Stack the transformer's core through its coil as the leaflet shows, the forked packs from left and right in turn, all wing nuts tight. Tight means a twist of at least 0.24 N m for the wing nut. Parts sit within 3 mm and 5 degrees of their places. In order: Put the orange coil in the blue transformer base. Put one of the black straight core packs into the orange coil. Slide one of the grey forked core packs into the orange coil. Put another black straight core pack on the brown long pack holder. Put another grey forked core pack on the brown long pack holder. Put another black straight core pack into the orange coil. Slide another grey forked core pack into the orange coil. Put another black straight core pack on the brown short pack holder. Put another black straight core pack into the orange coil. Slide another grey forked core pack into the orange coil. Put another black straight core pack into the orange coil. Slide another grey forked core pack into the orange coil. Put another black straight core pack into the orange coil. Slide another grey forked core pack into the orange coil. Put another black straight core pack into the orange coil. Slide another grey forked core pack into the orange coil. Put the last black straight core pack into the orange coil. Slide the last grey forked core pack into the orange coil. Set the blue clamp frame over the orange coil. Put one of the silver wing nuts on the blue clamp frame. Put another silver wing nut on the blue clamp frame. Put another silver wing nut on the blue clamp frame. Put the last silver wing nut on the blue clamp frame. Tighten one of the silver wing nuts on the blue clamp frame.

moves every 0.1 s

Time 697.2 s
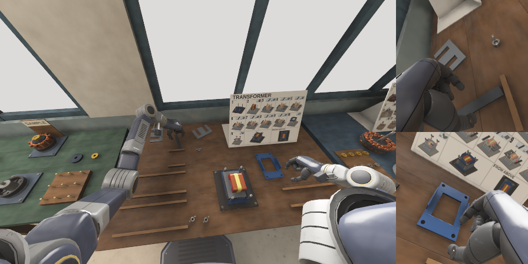C550 R603642315482598499492499600024t515520624i515574625m506543574r490541566l479539559e604598213 L469651373500600500406500465029t515483625i515421626m506456575r490460566l478461560e436614292

Lt500526499i500475498
Lt501522497i501480497
Lt500512497
hold
hold
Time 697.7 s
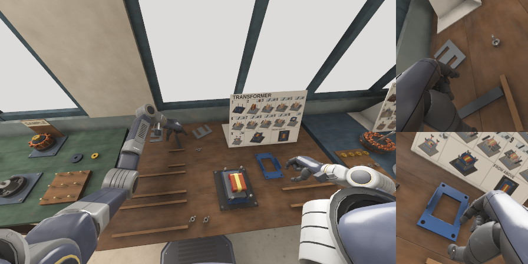C550 R603642315482598499492499600024t515520624i515574625m506543574r490541566l479539559e604598213 L469651373500600500406500465071t515512623i515395624m506456575r490460566l478461560e436614292

hold
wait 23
L500503499t500494502i499502501
L500506499t500485501i499510501
L500509499500499500500t501484499i500511501
L500510499i500513497
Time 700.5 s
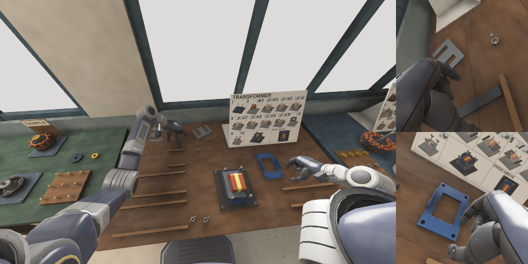C550 R603642315482598499492499600024t515520624i515574625m506543574r490541566l479539559e604598213 L470653373500600500406500465053t515499624i515404625m506456575r490460566l478461560e436615292

L499510499t500493493i500513490
L499510499t500490486i501514483
L500510499501500500500t500490485i501511486
L500509499t501489489i501510492
L499509499t501493496i500499500
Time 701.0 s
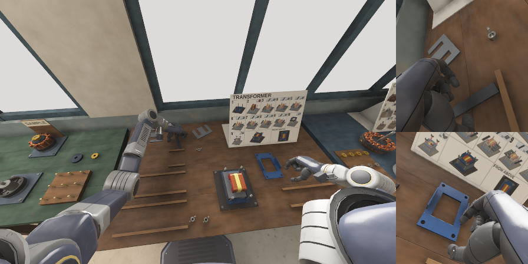C550 R603642315482598499492499600024t515520624i515574625m506543574r490541566l479539559e604598213 L470659373500600500406500465028t516484608i516424608m506456575r490460566l478461560e436616291

L499508500t500497498i500501499m500500499r500500499l500500499
L500507499t500498500i500504500m501500500r500499500
L500504499t500497499i501506499r500499500
Li501505500r500500501l501500500
L499501499m499500500
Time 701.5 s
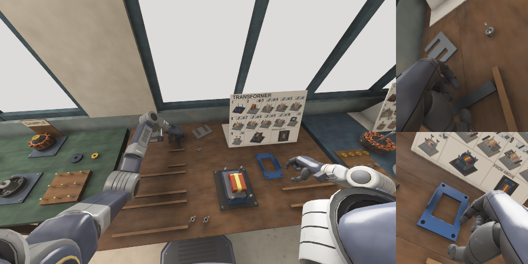C550 R603642315482598499492499600024t515520624i515574625m506543574r490541566l479539559e604598213 L470661373500600500406500465020t516478606i517429608m507456574r490459566l479461559e437616291

Lm499500500
hold
Lt500499500i500503499m500500499r500500499
L499502499t501500500i500501500m501500500
L499503499t500497500i500504499m500500499r500500498l500500499
L499504499t501499501i500499501m500500501r500500501l500500501
